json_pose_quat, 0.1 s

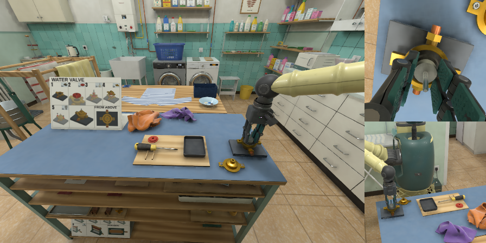R 642 -261 82, 0 0 -100, 0 100 0, 29. Camera 139 7 474, 83 7 -55, 9 -100 0
{"arm": {"position": [0.642, -0.261, 0.082], "rotation": [0.001, 0.002, -1.000, -0.001], "gripper": 0.029}}

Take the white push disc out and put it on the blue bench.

{"arm": {"position": [0.634, -0.261, 0.097], "rotation": [0.000, 0.001, -1.000, -0.001], "gripper": 0.000}}
